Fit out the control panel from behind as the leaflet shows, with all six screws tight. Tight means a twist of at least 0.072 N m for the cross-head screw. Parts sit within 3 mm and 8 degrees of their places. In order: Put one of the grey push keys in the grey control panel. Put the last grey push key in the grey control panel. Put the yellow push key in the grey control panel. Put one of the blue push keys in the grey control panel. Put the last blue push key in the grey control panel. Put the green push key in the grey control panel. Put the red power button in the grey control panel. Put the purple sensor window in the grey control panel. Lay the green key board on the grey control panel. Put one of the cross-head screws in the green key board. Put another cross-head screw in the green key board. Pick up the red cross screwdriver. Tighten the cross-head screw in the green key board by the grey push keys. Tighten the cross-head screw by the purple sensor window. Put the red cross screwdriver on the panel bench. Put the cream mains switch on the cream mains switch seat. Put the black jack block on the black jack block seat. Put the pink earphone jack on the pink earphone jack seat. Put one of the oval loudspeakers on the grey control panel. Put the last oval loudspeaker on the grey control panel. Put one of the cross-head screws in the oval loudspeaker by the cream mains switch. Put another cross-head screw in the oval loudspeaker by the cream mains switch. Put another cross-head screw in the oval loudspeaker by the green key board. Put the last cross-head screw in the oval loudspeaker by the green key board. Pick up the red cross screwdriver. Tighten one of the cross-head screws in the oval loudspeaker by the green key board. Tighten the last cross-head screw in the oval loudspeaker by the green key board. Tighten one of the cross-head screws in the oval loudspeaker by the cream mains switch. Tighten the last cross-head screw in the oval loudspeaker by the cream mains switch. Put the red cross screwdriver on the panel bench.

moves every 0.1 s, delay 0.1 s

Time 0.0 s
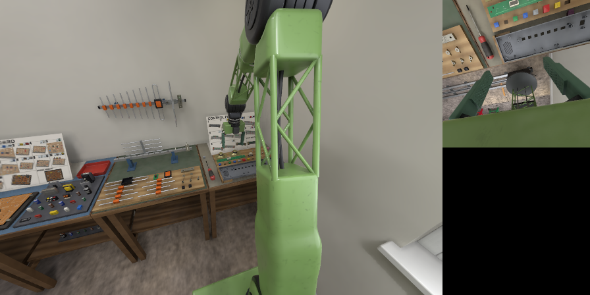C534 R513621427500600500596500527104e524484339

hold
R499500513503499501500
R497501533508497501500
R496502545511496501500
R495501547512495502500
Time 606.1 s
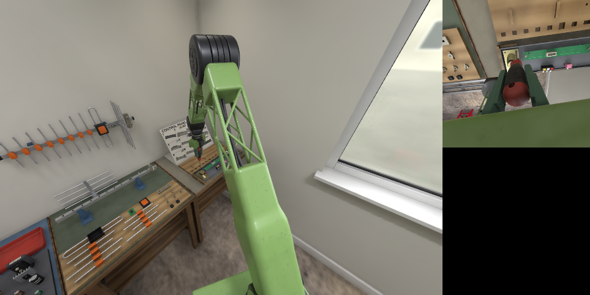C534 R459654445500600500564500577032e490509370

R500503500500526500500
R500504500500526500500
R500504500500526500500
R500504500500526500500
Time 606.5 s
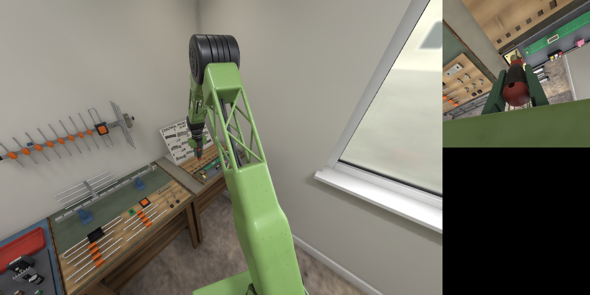C534 R459654445500600500589500546032e490509370

R500504500500527500500
R500503500500527500500
R500504500500526500500
R500504500500526500500
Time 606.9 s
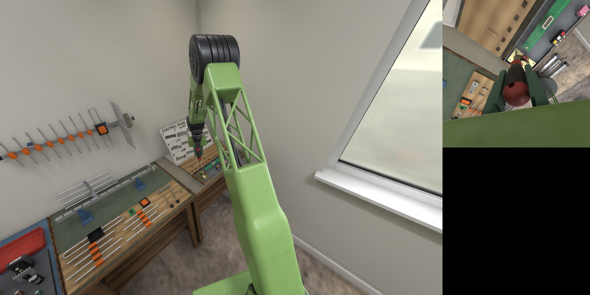C534 R459654445500600500600500508032e490509370

R500503500500526500500
R500504500500526500500
R500504500500527500500
R500504500500527500500
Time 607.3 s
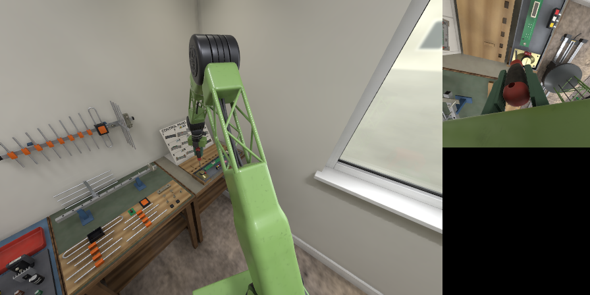C534 R459654445500600500596500473032e490509370

R500503500500526500500
R500504500500526500500
R500504500500526500500
R500504500500526500500
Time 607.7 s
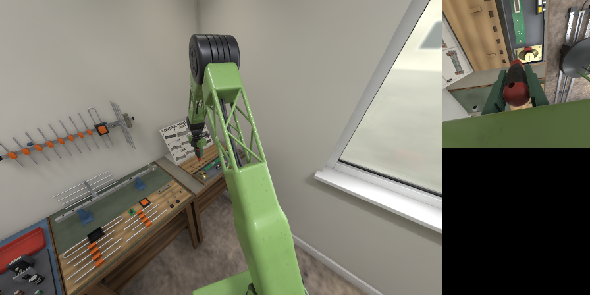C534 R459654445500600501575500434032e490509370

R500503500500527500500
R500504500500527500500
R500504500500526500500
R500504500500526500500
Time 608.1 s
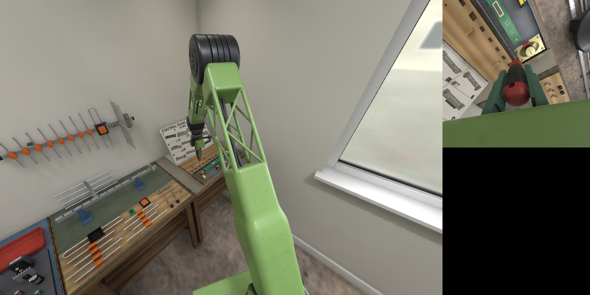C534 R459654445500600501543501410032e490509370

R500504500500526500500
R500504500500526500500
R500503500500527500500
R500502500500524500500
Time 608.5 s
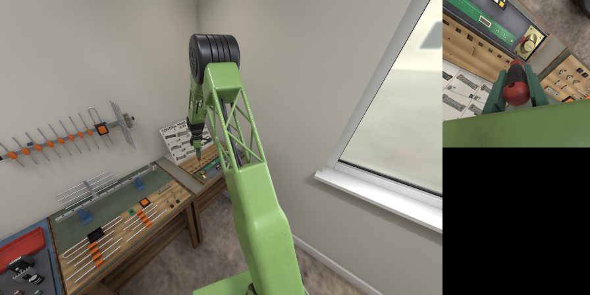C534 R459654445500600501504501400032e490508370

R500500500
R500499501499501500500
R500499501499496500500
R500499500500496500500
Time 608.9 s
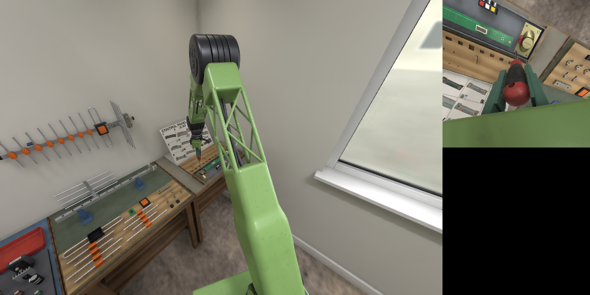C534 R459654445500600500497500400032e490509370

hold
R500498500
R500497500
hold
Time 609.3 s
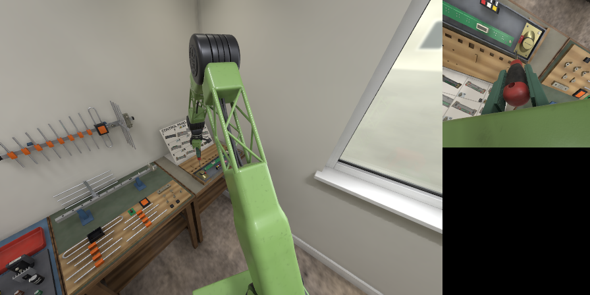C534 R459653445500600500498500400032e490508369

hold
hold
R500499500
hold
R500500500
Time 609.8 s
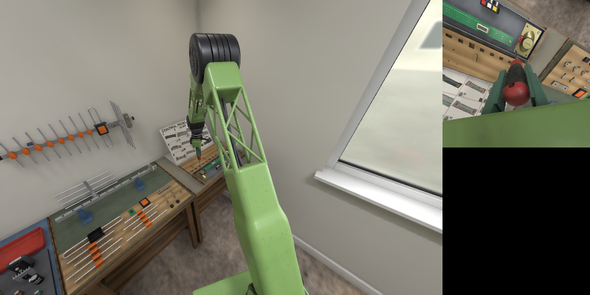C534 R459653445500600500498500400032e490508369

hold
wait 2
R500499500500496500500
R500499500500481500500
R500500500500467500500
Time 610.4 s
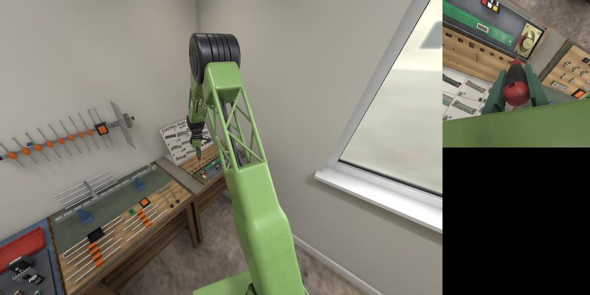C534 R459653445500600500505500400032e490508369

R500500500500462500500
R500500499500461500500
R500500499500461500500
R500500500500461500500
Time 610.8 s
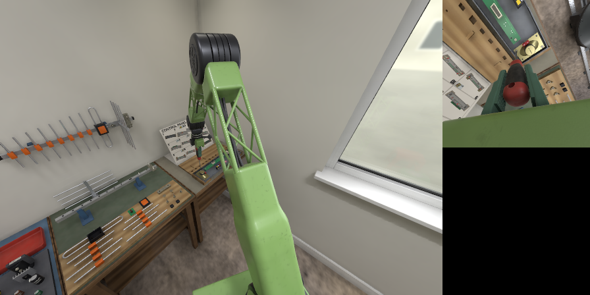C534 R459653445500600500559500420032e490508369

R500500500500461500500
R500500500500461500500
R501500500500461500500
R501499500500460500500
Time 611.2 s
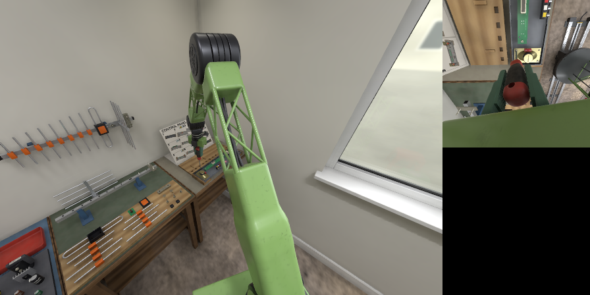C534 R459653445500600500595500468032e491508369

R500499499500460500500
R498500499500461499500
R499500500500461499500
R500500502499461500500
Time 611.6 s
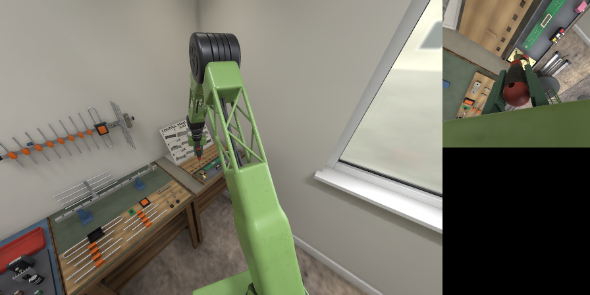C534 R459653444500600500596500528032e490508369

R500499501499461500500
R500500500500460500500
R500499500500460500500
R500500500500461500500
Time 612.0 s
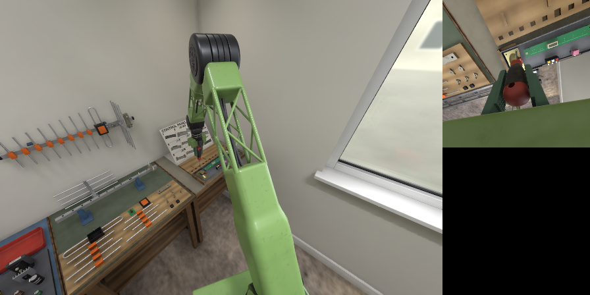C534 R459653445500600500562500578032e490508369

R500500500500461500500
R500500500500461500500
R500500500500465500500
R500500500500479500500
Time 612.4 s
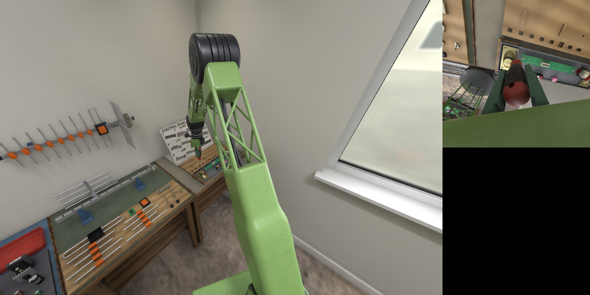C534 R459653445501600500507500600032e490508369

hold
R500500500500499500500
hold
hold
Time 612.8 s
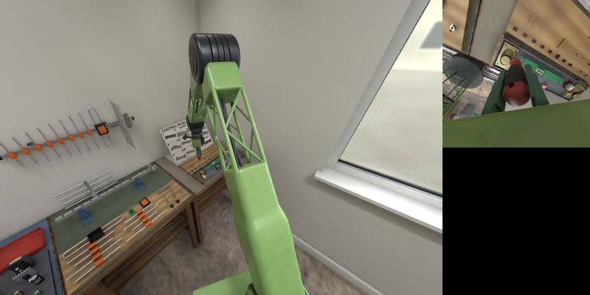C534 R459653445501600500495500600032e490508369

hold
R500501500
hold
R500502500
R500502500
R500502500
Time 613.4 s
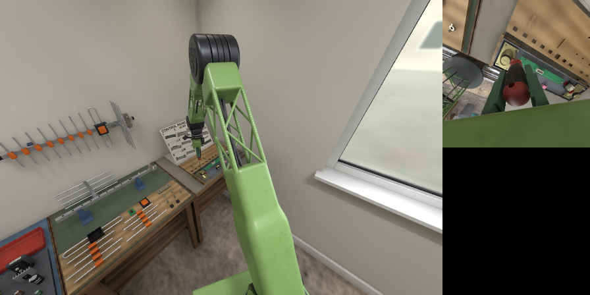C534 R459654445501600500495500600032e490509369

R500502500
R500503500
hold
R500502500
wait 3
R500503500
hold
R500504500
R500504500500503500500
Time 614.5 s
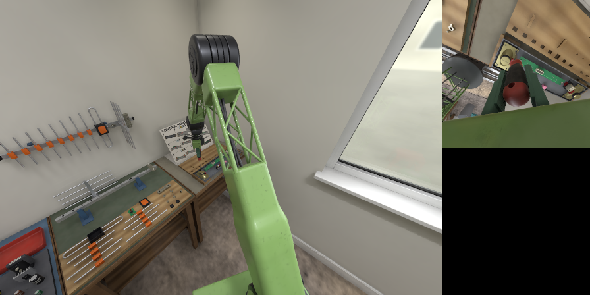C534 R459654445501600500495500600032e490509370

R500504500500512500500
R500503500500521500500
R500503500500525500500
R500503500500526500500
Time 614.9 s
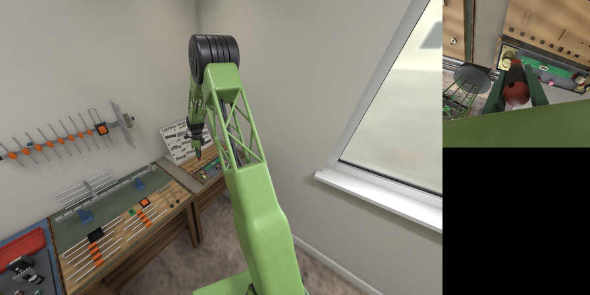C534 R459654445501600500522500598032e490509370

R500503500500527500500
R500503500500527500500
R500504500500526500500
R500504500500526500500
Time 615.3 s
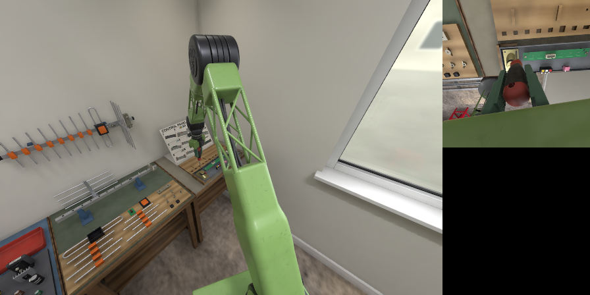C534 R459654445500600500559500581032e490509370

R500504500500526500500
R500503500500526500500
R500504500500527500500
R500504500500527500500
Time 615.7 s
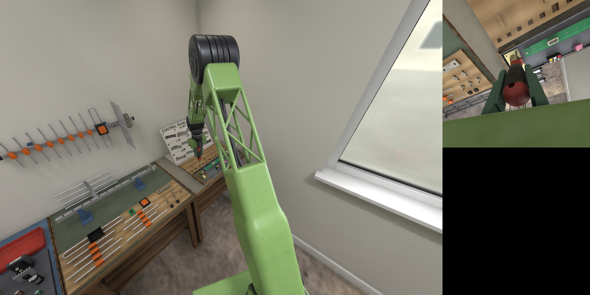C534 R459654445500600500586500552032e490509370

R500504500500526500500
R500503500500526500500
R500504500500527500500
R500500500500498500500
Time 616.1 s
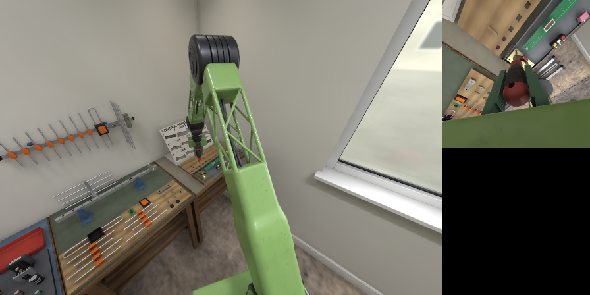C534 R459654445500600500599500515032e490509370

hold
hold
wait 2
R500498500
R500495500
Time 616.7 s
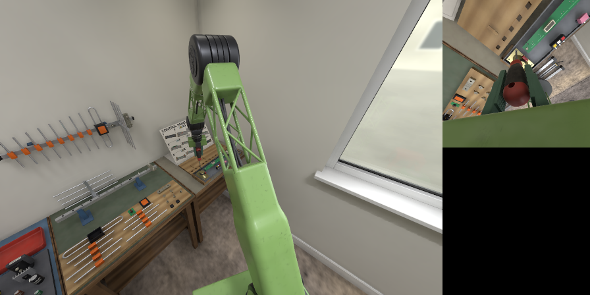C534 R459654445500600500596500526032e490509370

R500494500
R500493499
R502485495
R504476489
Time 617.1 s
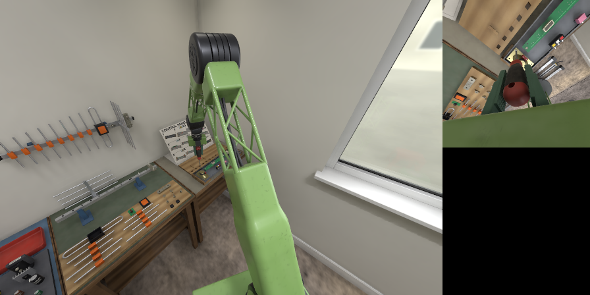C534 R459652445500600500596500526032e490508368

R508481481
R511493475
R512498472
R512498472
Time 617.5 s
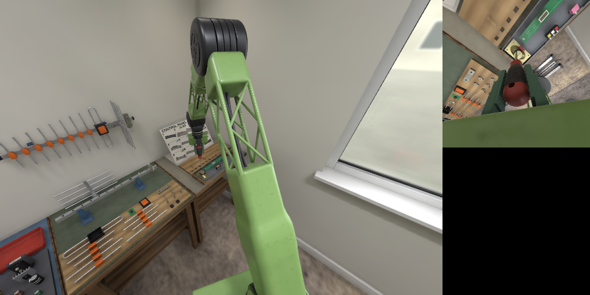C534 R463645435500600500596500526032e494499358

R511506475
R509514480
R505513488
R502507495
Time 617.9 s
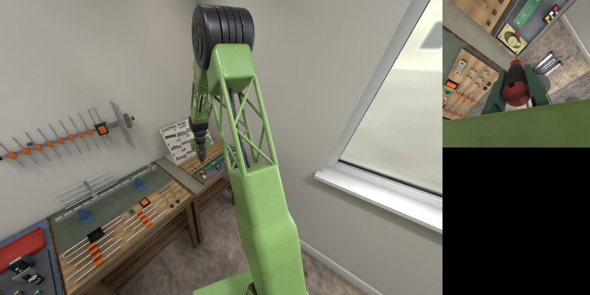C534 R467649425500600500596500526032e496497356

R500506499
R500506499
hold
hold
